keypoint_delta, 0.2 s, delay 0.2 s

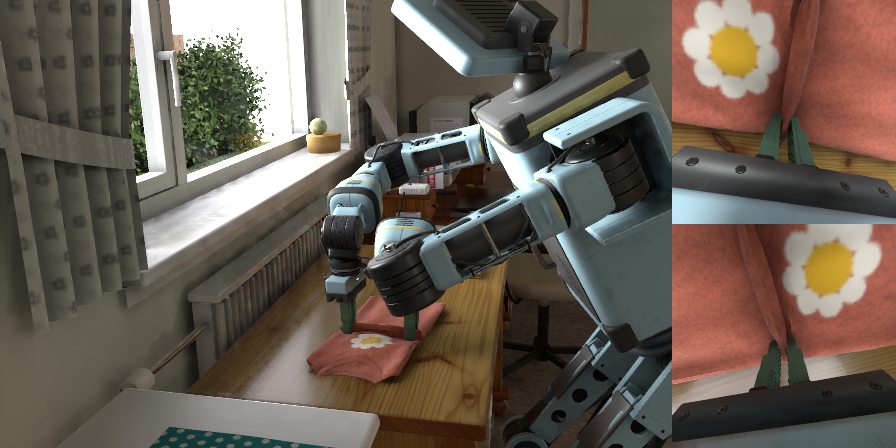R 2 569 1340, 2 100 -1, -39 0 -92, 10. L 129 569 1290, -2 100 2, 40 -1 92, 11. Base. Camera 586, -1 25 97, 100 5 0

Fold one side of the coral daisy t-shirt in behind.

R498503497499500496503500505 L498504497499500495503500504 B500500500
